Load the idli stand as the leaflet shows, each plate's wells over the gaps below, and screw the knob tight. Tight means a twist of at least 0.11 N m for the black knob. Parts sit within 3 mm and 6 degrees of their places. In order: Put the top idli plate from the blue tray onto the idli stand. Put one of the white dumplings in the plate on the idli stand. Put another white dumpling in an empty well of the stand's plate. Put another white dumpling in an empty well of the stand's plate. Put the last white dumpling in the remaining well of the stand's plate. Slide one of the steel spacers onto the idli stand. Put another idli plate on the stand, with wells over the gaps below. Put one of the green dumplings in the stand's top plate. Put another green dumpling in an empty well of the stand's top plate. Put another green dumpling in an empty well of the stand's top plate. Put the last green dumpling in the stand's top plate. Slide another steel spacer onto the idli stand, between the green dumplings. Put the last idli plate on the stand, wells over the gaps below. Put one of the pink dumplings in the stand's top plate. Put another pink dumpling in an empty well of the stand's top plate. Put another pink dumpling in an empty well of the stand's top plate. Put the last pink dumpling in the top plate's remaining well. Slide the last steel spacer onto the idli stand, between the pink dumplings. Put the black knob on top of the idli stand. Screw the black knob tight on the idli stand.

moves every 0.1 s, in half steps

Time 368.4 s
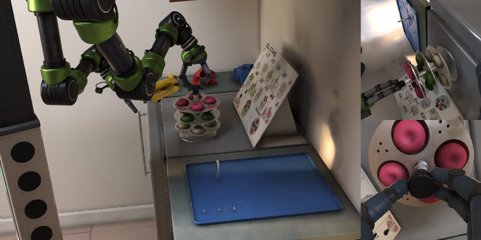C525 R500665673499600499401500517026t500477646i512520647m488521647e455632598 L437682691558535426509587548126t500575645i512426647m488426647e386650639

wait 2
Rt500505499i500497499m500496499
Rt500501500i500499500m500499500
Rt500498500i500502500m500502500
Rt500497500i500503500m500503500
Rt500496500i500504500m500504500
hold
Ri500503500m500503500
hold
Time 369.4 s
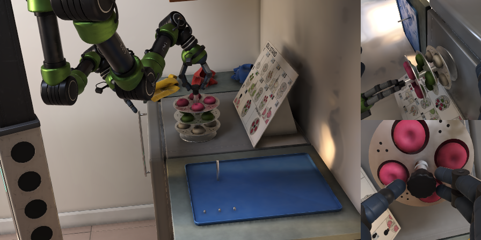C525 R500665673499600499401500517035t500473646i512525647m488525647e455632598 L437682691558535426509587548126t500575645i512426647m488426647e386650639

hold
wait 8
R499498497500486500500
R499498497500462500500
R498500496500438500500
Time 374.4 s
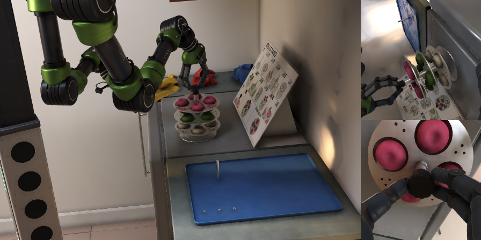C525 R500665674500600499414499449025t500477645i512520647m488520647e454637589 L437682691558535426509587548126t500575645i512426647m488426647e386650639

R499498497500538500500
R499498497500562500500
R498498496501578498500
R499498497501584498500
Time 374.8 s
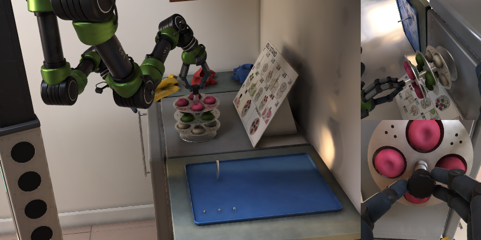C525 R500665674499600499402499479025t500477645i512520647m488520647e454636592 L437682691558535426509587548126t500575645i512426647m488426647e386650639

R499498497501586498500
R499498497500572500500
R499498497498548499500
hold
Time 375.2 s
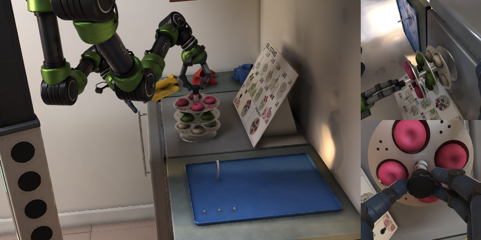C525 R500665673499600499401499515025t500478645i512520647m488520647e455632597 L437682691558535426509587548126t500575645i512426647m488426647e386650639

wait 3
Rt500507498i500495499m500495499
Rt500502499i500498499m500498499
Rt500499500i500501500m500501500
Rt500498500i500502500m500502500
Rt500497500i500503500m500503500
Rt500497500i500504500m500504500
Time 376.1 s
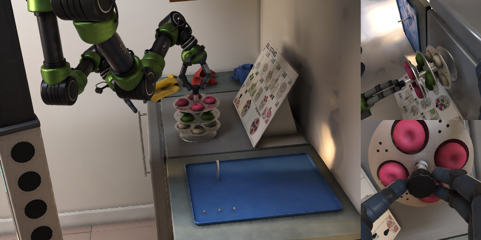C525 R500665674499600499401500517030t500475645i512522647m488522647e455632598 L437682691558535426509587548126t500575645i512426647m488426647e386650639

Rt500497500
Rt500499500i500503500m500503500
hold
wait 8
R499498497500486500500
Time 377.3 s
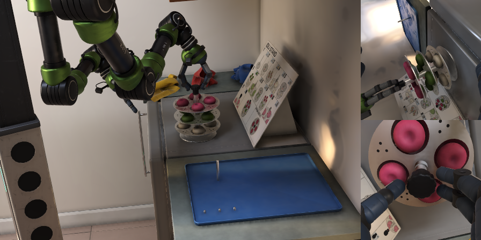C525 R500665674499600499401500517036t500473645i512526647m488526647e455632598 L437682691558535426509587548126t500575645i512426647m488426647e386650639

R499498497500462500500
R498498496502438501500
R498498496502422501500
R498498496502416501500
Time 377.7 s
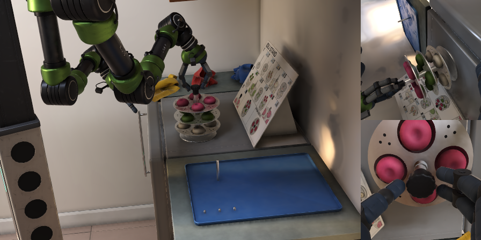C525 R500665673499600498400499491036t500473645i512526647m488526647e454634594 L437682691558535426509587548126t500575645i512426647m488426647e386650639

R499498497503414499500
R499498497501428498500
R501498498501454498500
hold
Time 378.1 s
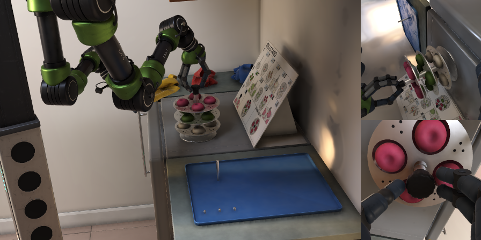C525 R500665673500600498412499452036t500473645i512526647m488526647e454637589 L437682691558535426509587548126t500575645i512426647m488426647e386650639

R499498497502492501500
hold
hold
hold
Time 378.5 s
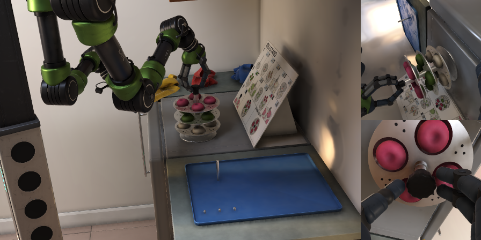C525 R500665674500600499414499449036t500473645i512526647m488526647e454637589 L437682691558535426509587548126t500575645i512426647m488426647e386650639

hold
Rt500505500i500495500m500495500
hold
Rt500505500i500495500m500495500
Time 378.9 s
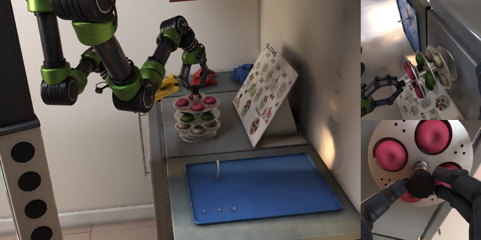C525 R500665674500600499414499449029t500476646i512522647m488522647e454637589 L437682691558535426509587548126t500575645i512426647m488426647e386650639

Rt500500499i500495500m500494500
Rt500499500i500495500m500494500
Rt500502499i500499499m500499499
Rt500506499i500497499m500497499
Rt500510498i500495498m500495498
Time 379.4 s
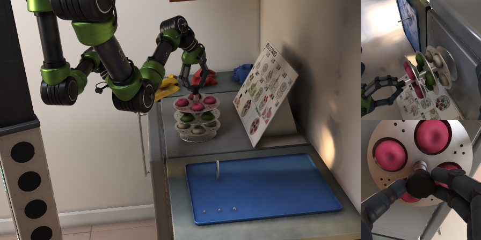C525 R500665673500600499414499449027t500476645i512520647m488520647e454637589 L437682691558535426509587548126t500575645i512426647m488426647e386650639

Rt500511497i500494498m500493498
hold
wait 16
R498498496500514500500
R498498496500538500500
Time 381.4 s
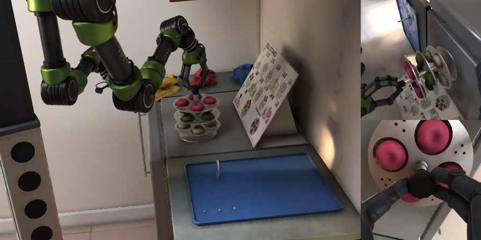C525 R500665674500600499413499450025t500478645i512520646m488520647e454637589 L437682691558535426509587548126t500575645i512426647m488426647e386650639

R499498497500562500500
R499498497498578499500
R499498497499584497500
R499498497499586497500
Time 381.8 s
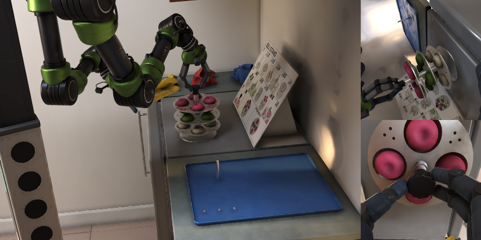C525 R500665673499600499401499484025t500478645i512520646m488520647e454635593 L437682691558535426509587548126t500575645i512426647m488426647e386650639

R499498497499572497500
R499498497500548500500
hold
hold
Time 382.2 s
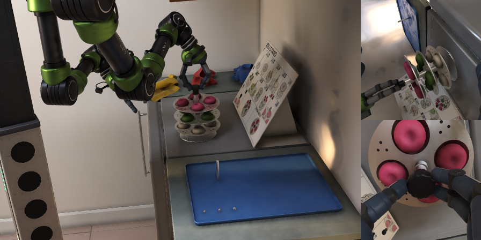C525 R500665673499600499401499515025t500478645i512520646m488520647e455632598 L437682691558535426509587548126t500575645i512426647m488426647e386650639

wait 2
Rt500507498i500495498m500495498
Rt500502500i500498500m500498500
Rt500499500i500501500m500501500
Rt500498500i500502500m500502500
Rt500497500i500503500m500503500
Rt500497500i500504500m500504500
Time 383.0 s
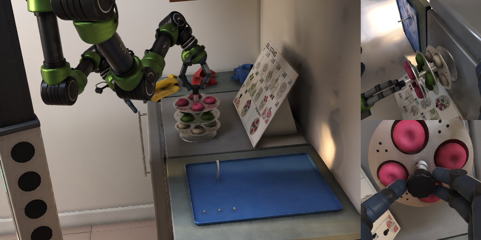C525 R500665673499600499401499517029t500475645i512522647m488522647e455632598 L437682691558535426509587548126t500575645i512426647m488426647e386650639

Ri500503500m500503500
Rt500499500i500503500m500503500
hold
hold
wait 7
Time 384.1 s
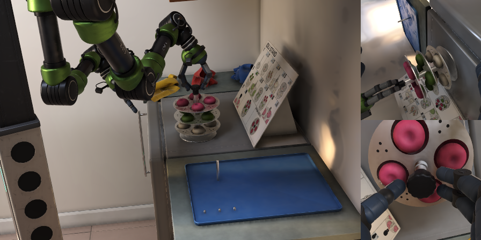C525 R500665673499600499401499517035t500473646i512526647m488526647e455632598 L437682691558535426509587548126t500575645i512426647m488426647e386650639

R499498497500486500500
R499498497500462500500
R498498496500438500500
R499498497502436501500
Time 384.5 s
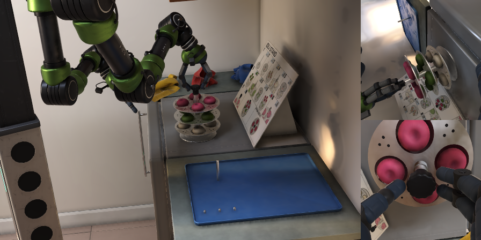C525 R500665674499600498400499496035t500473646i512526647m488526647e455633596 L437682691558535426509587548126t500575645i512426647m488426647e386650639

hold
R499498497503478499500
hold
hold
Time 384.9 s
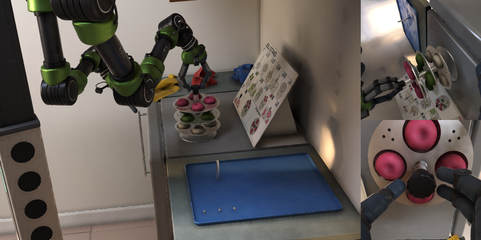C525 R500665673499600499402499482035t500473646i512526647m488526647e454635593 L437682691558535426509587548126t500575645i512426647m488426647e386650639

R499500497500498500500
hold
R499498497
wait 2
Rt500505500i500495500m500494500
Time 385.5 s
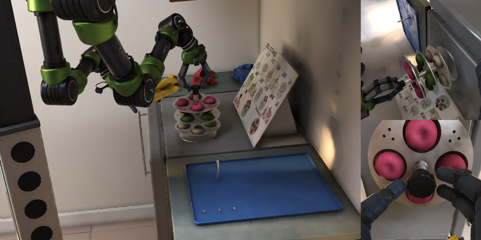C525 R500665674499600499402499481035t500473646i512526647m488526647e454635593 L437682691558535426509587548126t500575645i512426647m488426647e386650639

hold
Rt500505500i500495500
Rt500500499i500495500m500494500
Ri500495500m500499500
Rt500504499i500498499m500497499
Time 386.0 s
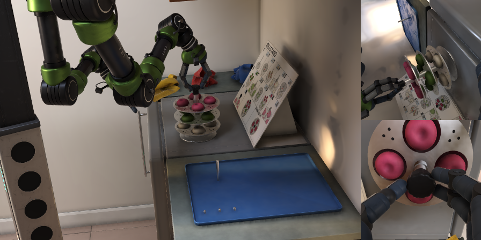C525 R500665674499600499402499482028t500476645i512520647m488520647e454635593 L437682691558535426509587548126t500575645i512426647m488426647e386650639

Rt500508498i500496498m500495498
Rt500510498i500495498m500494498
Rm500494498
hold
hold
Ri500494498m500493498
hold
hold
Rt500509497
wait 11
R498498496500514500500
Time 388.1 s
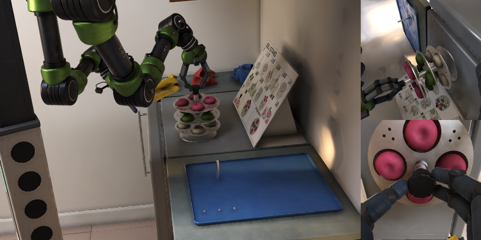C525 R500665674499600499402499482025t500478645i512520646m488520647e454635593 L437682691558535426509587548126t500575645i512426647m488426647e386650639

R498498496500540500500
R499500497500564500500
R499500497500564500500
R499498497500544500500
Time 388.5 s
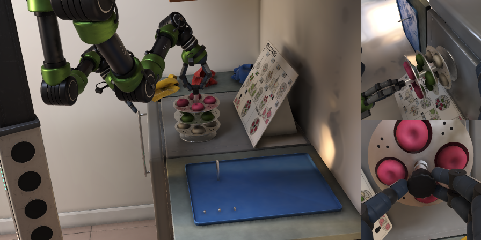C525 R500665674499600499401499510025t500478645i512520646m488520647e455633596 L437682691558535426509587548126t500575645i512426647m488426647e386650639

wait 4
Rt500506498i500495498m500495498
Rt500502500i500498500m500498500
Rt500499500i500501500m500501500
Rt500498500i500502500m500502500
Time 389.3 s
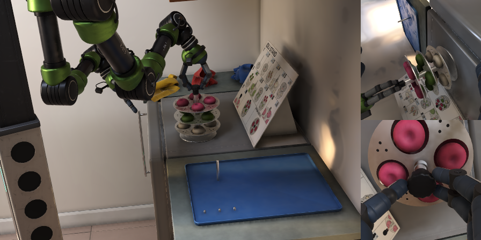C525 R500665674499600499401499516028t500476645i512522647m488521647e455632598 L437682691558535426509587548126t500575645i512426647m488426647e386650639

Rt500497500i500503500m500503500
Rt500497500i500503500m500503500
Ri500503500m500503500
Rt500499500m500504500
Rm500502500
Ri500501500
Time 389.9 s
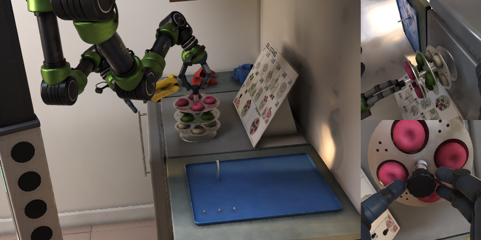C525 R500665674499600499401499516036t500473645i512525647m488526647e455632598 L437682691558535426509587548126t500575645i512426647m488426647e386650639

hold
hold
hold
Rt500499500
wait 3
R499498497500486500500
R499498497500462500500
R498498496500438500500
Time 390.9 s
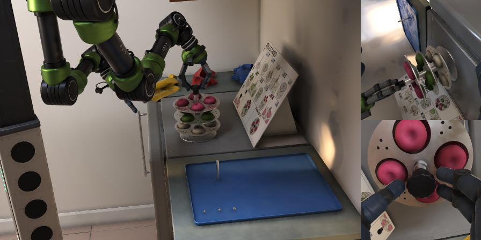C525 R500665674499600499400499506036t500473645i512525647m488526647e455632597 L437682691558535426509587548126t500575645i512426647m488426647e386650639

R498498496502422501500
R498498496502416501500
R500498496503414499500
R500498496503428499500
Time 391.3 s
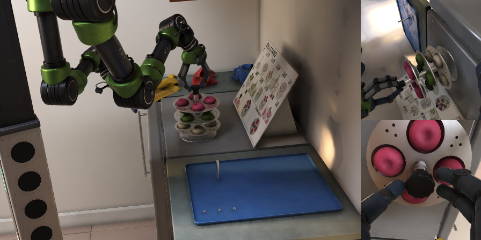C525 R500665673499600498407498462036t500473645i512525647m488526647e454636592 L437682691558535426509587548126t500575645i512426647m488426647e386650639

R501498498503454499500
hold
hold
hold
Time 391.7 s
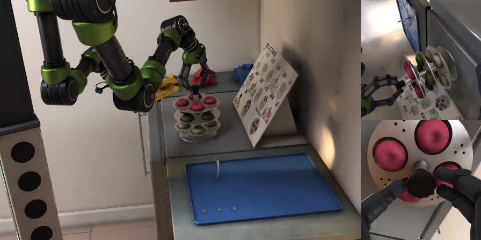C525 R500665674499600499414498449036t500473645i512525647m488526647e455637589 L437682691558535426509587548126t500575645i512426647m488426647e386650639

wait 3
Rt500505500i500495500m500494499
hold
Ri500495500m500494499
Rt500505500i500495500m500495500
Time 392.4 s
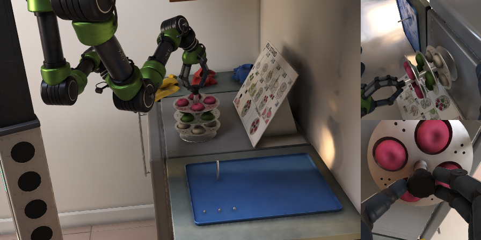C525 R500665674499600499414498449027t500477646i512521647m488521647e455637589 L437682691558535426509587548126t500575645i512426647m488426647e386650639

Rt500499500i500495500m500501500
Rt500502499i500498499m500498499
Rt500506498i500496498m500496498
Rt500508498i500495498m500494499
Rt500506498i500496498m500496499
Ri500496499
hold
Rt500506499m500496499
hold
Ri500495499
Rt500506498m500495499
Rt500507498
hold
hold
hold
Ri500494498
hold
Rm500494498
Rt500508497
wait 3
R498498496500512500500
R498498496500538500500
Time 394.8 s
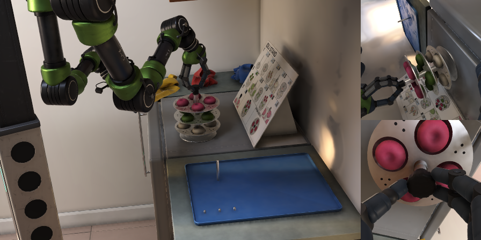C525 R500665674499600499413498450025t500478645i512520646m488520646e455637589 L437682691558535426509587548126t500575645i512426647m488426647e386650639

R498498496498562499500
R499498495498578499500
R499498497498584499500
R499498497501586498500
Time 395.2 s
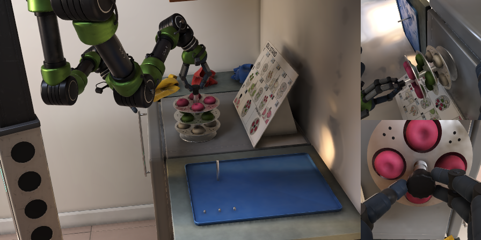C525 R500665674498600499401498484025t500478645i512520646m488520646e455635593 L437682691558535426509587548126t500575645i512426647m488426647e386650639

R499498497501572498500
R499498497501548498500
hold
hold
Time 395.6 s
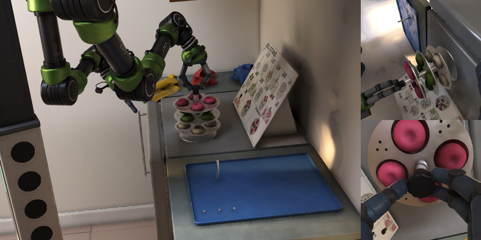C525 R500665673499600500401499515025t500478645i512520646m488520646e455632597 L437682691558535426509587548126t500575645i512426647m488426647e386650639

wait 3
Rt500504499i500497499m500497499
Rt500499500i500499500m500499500
Rt500498500i500502500m500502500
Rt500497500i500503500m500503500
Ri500503500m500503500
hold
Ri500503500m500503500
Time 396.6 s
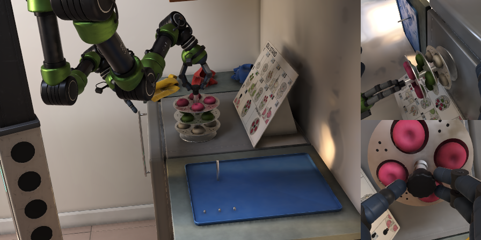C525 R500665674499600500401499516033t500474645i512524646m488524646e455632598 L437682691558535426509587548126t500575645i512426647m488426647e386650639

hold
Rt500499500
hold
Ri500501500
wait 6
R499498497500486500500
R499498497500462500500
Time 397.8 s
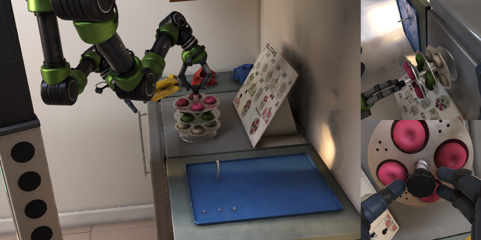C525 R500665674499600500401499513035t500473645i512526646m488525646e455632597 L437682691558535426509587548126t500575645i512426647m488426647e386650639

R498498496500438500500
R499498497502436501500
hold
R499498497503478499500
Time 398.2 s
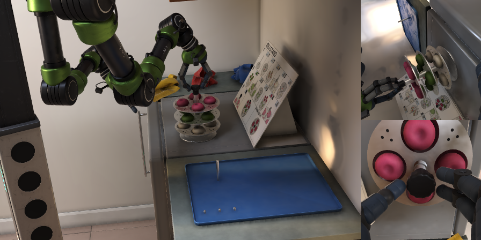C525 R500665674498600499401498484035t500473645i512526646m488525646e455635594 L437682691558535426509587548126t500575645i512426647m488426647e386650639

R499500497501492498500
hold
hold
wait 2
Rt500504500i500495500m500496500
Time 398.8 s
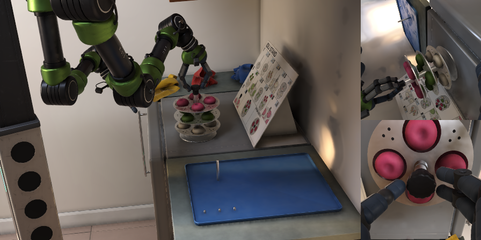C525 R500665674499600499402499482035t500473645i512526646m488525646e454635593 L437682691558535426509587548126t500575645i512426647m488426647e386650639

hold
Rm500496500
Rt500504500i500495500m500496500
Rt500499500i500495500m500496500
Rt500499500i500499500m500500501
Rt500503499i500498499m500498499
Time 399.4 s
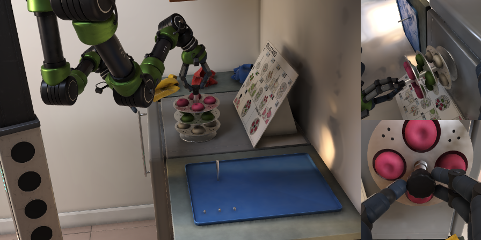C525 R500665674499600500402499482028t500476645i512521647m488521647e454635593 L437682691558535426509587548126t500575645i512426647m488426647e386650639

Rt500507498i500496498m500496498
Rt500509498i500494498m500494498
Rt500508498
Rt500508498
Ri500494498
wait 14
R498498496500514500500
R498498496500538500500
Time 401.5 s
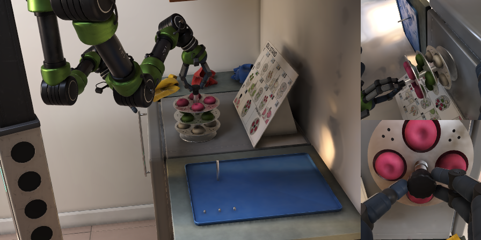C525 R500665674499600500401499485025t500478645i512520646m488520646e454635593 L437682691558535426509587548126t500575645i512426647m488426647e386650639

R498498496500562500500
R499498497500564500500
hold
hold
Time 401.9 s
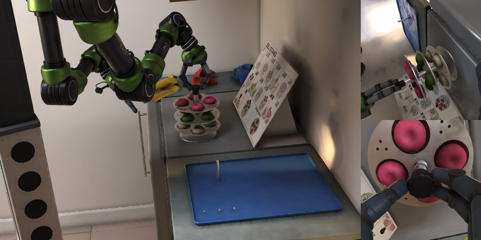C525 R500665673499600500401499514025t500478645i512520646m488520646e455632597 L437682691558535426509587548126t500575645i512426647m488426647e386650639

R499498497500508500500
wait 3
Rt500504499i500497499m500497499
Rt500499500i500499500m500499500
Rt500498500i500502500m500502500
Rt500497500i500503500m500503500
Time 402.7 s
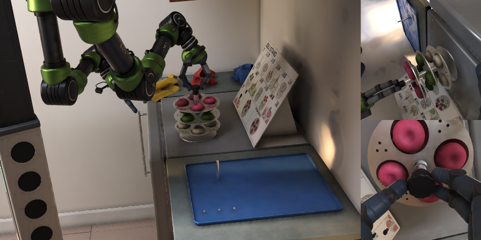C525 R500665673499600500401499516028t500476645i512521646m488521646e455632597 L437682691558535426509587548126t500575645i512426647m488426647e386650639

Ri500503500m500503500
Rt500498500
Rt500499500i500503500m500502500
Rm500502500
hold
Rt500499500
Rm500501500
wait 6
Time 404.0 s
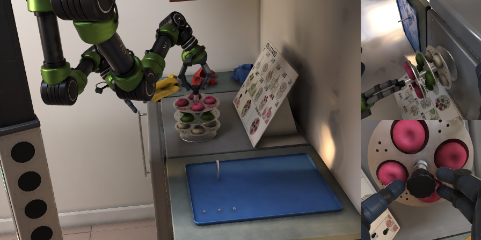C525 R500665673499600500401499516036t500473645i512525646m488526647e455632597 L437682691558535426509587548126t500575645i512426647m488426647e386650639

R499498497500486500500
R499498497500462500500
R498500496500438500500
R499500497502422501500
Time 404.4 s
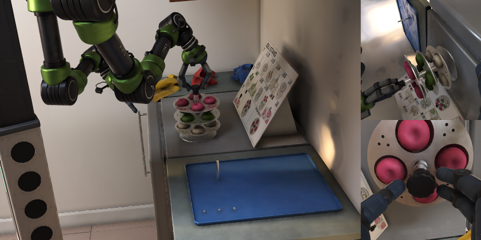C525 R500665674498600499400498496036t500473645i512525646m488526647e455633596 L437682691558535426509587548126t500575645i512426647m488426647e386650639

R498498496502416501500
R499498497503414499500
R499498497503428499500
R501498498501454498500
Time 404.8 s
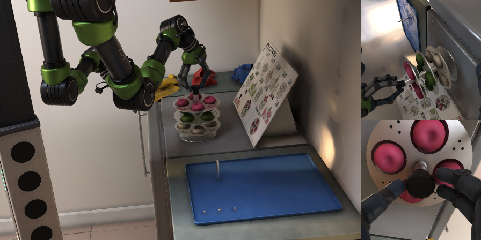C525 R500666673499600499411498454036t500473645i512525646m488526647e454637590 L437682691558535426509587548126t500575645i512426647m488426647e386650639

hold
hold
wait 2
R498498496
hold
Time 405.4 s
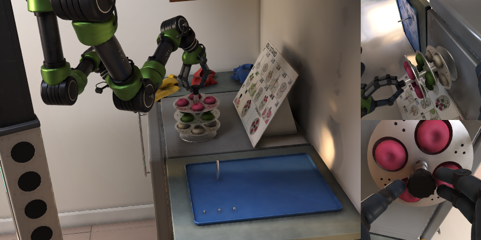C525 R500665674499600499414499449036t500473645i512525646m488526647e454637589 L437682691558535426509587548126t500575645i512426647m488426647e386650639

hold
Rt500504500i500496500m500495500
hold
Ri500496500
Rt500499500i500496500m500495500
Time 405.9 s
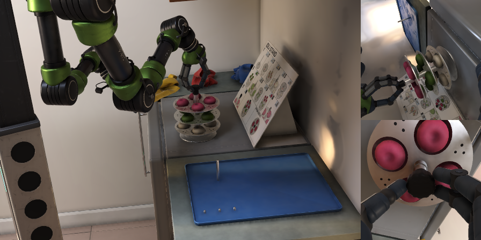C525 R500665674499600499414499449029t500476645i512521646m488521647e454637589 L437682691558535426509587548126t500575645i512426647m488426647e386650639

Ri500496500m500495500
Ri500496500m500495500
Rt500501500i500499500m500499500
Rt500504499i500498499m500497499
Rt500508498i500496498m500495498
Rt500509498i500494498m500494498
hold
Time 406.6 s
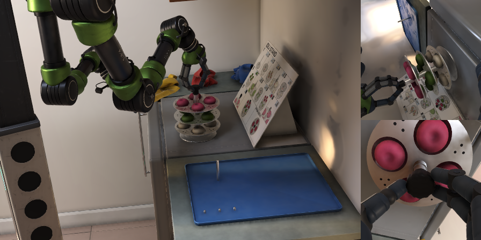C525 R500665674499600499414499449025t500477645i512519646m488519647e454637589 L437682691558535426509587548126t500575645i512426647m488426647e386650639

Rt500508498m500493498
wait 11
R499498497502512501500
R499498497500538500500
R499498497500562500500
R499498497500578500500
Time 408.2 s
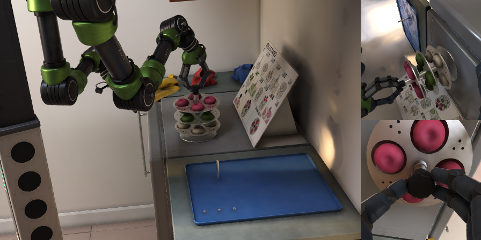C525 R500665674498600499407498463025t500477645i512519646m488519647e454636591 L437682691558535426509587548126t500575645i512426647m488426647e386650639

R499500497501584498500
R499498497501586498500t500505499i500496499m500495498
R499498497499572497500
R499498497498546499500t500506498
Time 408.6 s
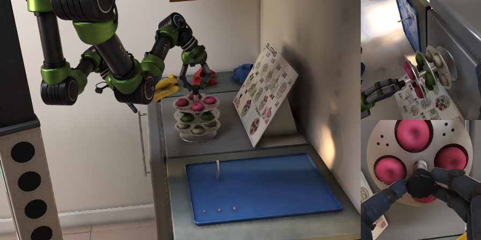C525 R500665674499600501400499506026t500477645i512519646m488519647e455633596 L437682691558535426509587548126t500575645i512426647m488426647e386650639

Rt500505499
R499498497500508500500
Rm500495499
hold
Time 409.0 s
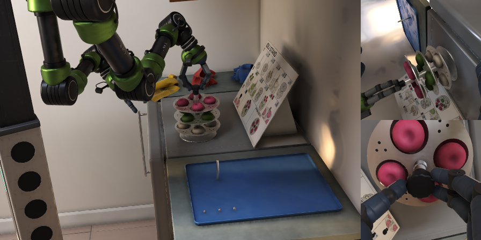C525 R500665674499600500401499516026t500476645i512519646m488519646e455632597 L437682691558535426509587548126t500575645i512426647m488426647e386650639

hold
Rt500503499i500498499m500498499
Rt500500499i500499500m500500499
Rt500498500i500502500m500502500
Rt500497500i500503500m500503500
Rt500497500i500504500m500503500
hold
